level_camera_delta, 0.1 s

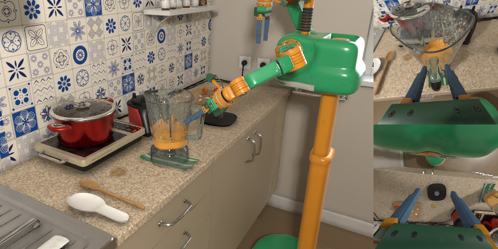R 332 230 1586, 0 100 0, -51 0 -86, 80. L 22 452 1183, -65 64 41, 53 0 85, 46. Camera 640, 0 37 93, 100 -1 0

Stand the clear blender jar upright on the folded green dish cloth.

R501500500 L502499499
